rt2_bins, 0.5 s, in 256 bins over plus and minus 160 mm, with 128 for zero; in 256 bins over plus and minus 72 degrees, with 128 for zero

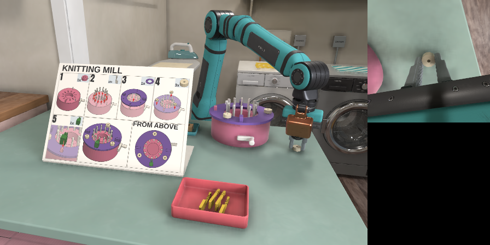R 631 401 21, 0 0 -100, 26 97 0, 24. Camera 1497 212 399, -92 -20 -35, -21 98 1

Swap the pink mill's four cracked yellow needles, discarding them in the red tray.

0 117 112 173 127 128 159 255
